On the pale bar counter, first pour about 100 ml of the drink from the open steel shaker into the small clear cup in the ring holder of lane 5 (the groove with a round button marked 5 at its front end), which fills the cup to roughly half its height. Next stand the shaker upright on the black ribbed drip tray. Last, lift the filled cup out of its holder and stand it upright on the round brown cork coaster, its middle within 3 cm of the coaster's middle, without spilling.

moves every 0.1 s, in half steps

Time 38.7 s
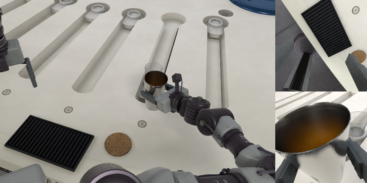C545 R516668423446535577582500558075e576628308 L415632379500600500590500543104e397545313

R484494530500506500500e498460555
R487494529500506500500e498418572
R480498530e491420577
R468498544502504501500e474438591
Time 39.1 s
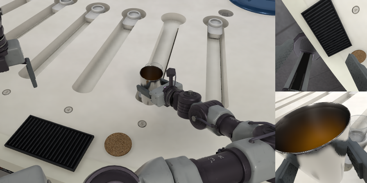C545 R512668430448535578583500555075e575615321 L416631379500600500590500543104e397545313

R459496569502510501500e456442613
R449496588498512504500e435446626
R441500593495512509500e428472618 Le507506504
R443500590492512514500e430500594 Le509504505
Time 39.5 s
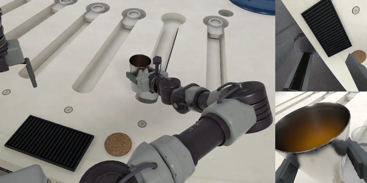C545 R501668449453534581587505549075e563606344 L415632380500600500590500543104e397546313

R449504579488512523500e436520574
R462504563486512531500e445530557
R476504541484508534500e464534533
R490504522484504534500e475526521
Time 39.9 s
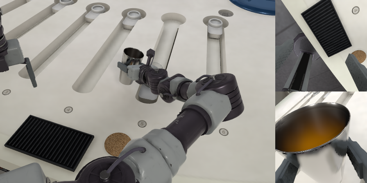C545 R494670461451533581587526542075e553611355 L415632379500600500590500543104e397545313

R500502509485502533500e484522514
R501498503484502534500
R503502499484502534500
R505500498484500534500
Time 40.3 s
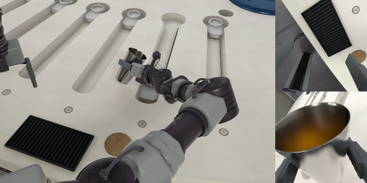C545 R494672463443529577576555535075e551615357 L415631379500600500590500543104e397545313

R507500499484500534500
R507498499486500535500
R509498500486500535500
R512496502486502531500
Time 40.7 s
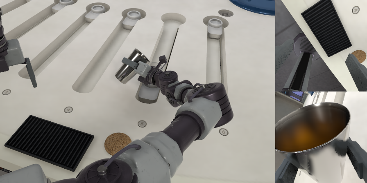C545 R496673464436522574559576528075e549620357 L415632379500600500590500543104e397545313

R512494502487502529500
R509494500490500527500
R507498499492500519500
R505496498494500511500
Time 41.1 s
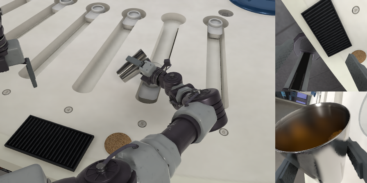C545 R498673465433517573546586521075e547625357 L415632379500600500590500543104e397545313

hold
hold
hold
hold
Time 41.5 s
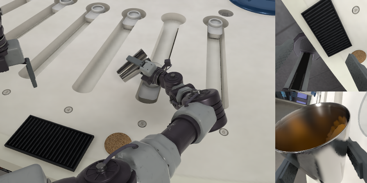C545 R498673465433517572545587521075e547626357 L415632379500600500590500543104e397545313

R497494496501500503500
hold
R498494495
hold
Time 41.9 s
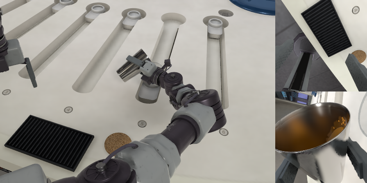C545 R498673465433516572544587521075e547626357 L415632379500600500590500543104e397545313

hold
hold
hold
hold
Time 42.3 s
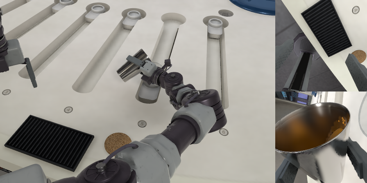C545 R498672465433516572544587521075e547626357 L415632379500600500590500543104e397545313

hold
hold
hold
hold
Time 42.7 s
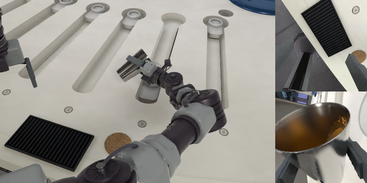C545 R498672465433516572544587521075e547626357 L415632379500600500590500543104e397545313

hold
R498492495498500504500
R500492496495500509500
R502492496496500512500
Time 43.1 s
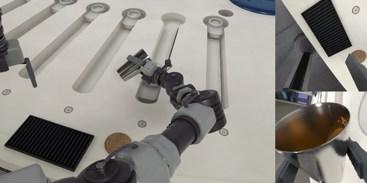C545 R499672465432516572541589519075e547626357 L415632379500600500590500543104e397545313

R501492498496500512500
R499490497496500512500
R499490497495500509500e495518497
R500492496496502507500
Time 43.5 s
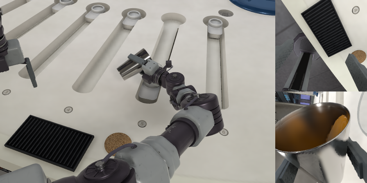C545 R499671465431513572534593516075e546629357 L415632379500600500590500543104e397545313

R501492494498500508500
R498492495498500508500
R497492496496500507500
R497492496497500505500
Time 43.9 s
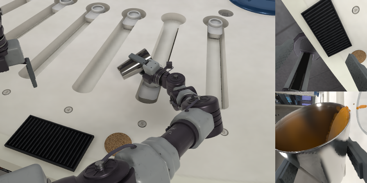C545 R499671465431512571530594514075e546630356 L415632379500600500590500543104e397545313

R500492496499500506500e494516499
R500492496499500506500e495518497
R498492495497500505500e494516499
R497490496497500505500
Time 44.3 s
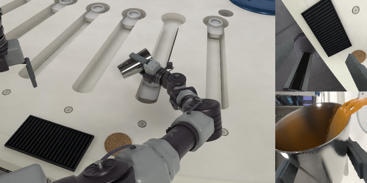C545 R499670465430510571526596512075e547632355 L415631379500600500590500543104e397545313

R497492496499500506500
R500494496500500504500
R500494496498500504500
R500492496498500504500
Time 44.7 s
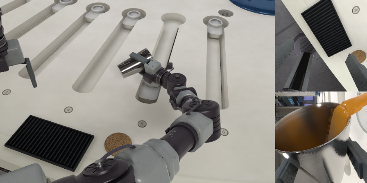C545 R499670465430509571523597510075e546633355 L415632379500600500590500543104e397545313

R500492496498500504500e496514498
R498494495500500504500e495516497
R500494496500500504500e490514502
R499494497498500504500e489510503
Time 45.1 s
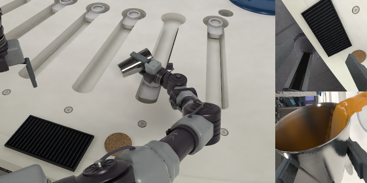C545 R500669465430507571520597510075e546635354 L415631379500600500590500543104e397545313

R497496496498500504500
R497494496
R500494496499500502500
R500494496499500502500
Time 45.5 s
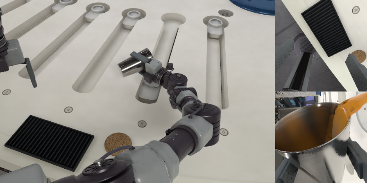C545 R500669465430507571519598508075e546635354 L415632379500600500590500543104e397545313

R498494495
R498494495499500502500
Re494514499
R497494496501500503500
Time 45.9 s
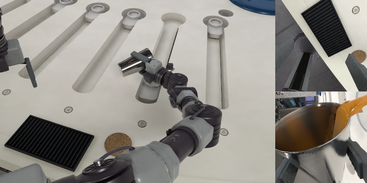C545 R500669466430507571517598508075e547636353 L415632379500600500590500543104e397545313

R498496495
hold
hold
hold
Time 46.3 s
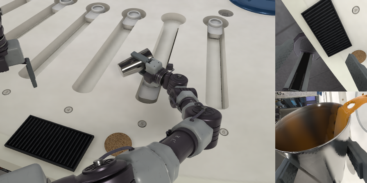C545 R500669465430506571517598508075e546637353 L415632379500600500590500543104e397545313

hold
hold
R496498495504500493500
R494500494506500485500
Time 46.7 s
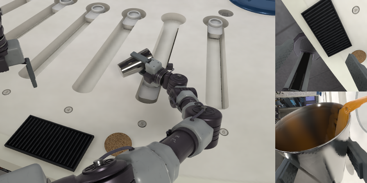C545 R500670465430507571519598509075e546637353 L415632379500600500590500543104e397545313

R493502492508500481500
R493502492510500478500
R495504493512500477500
R495504493512500477500
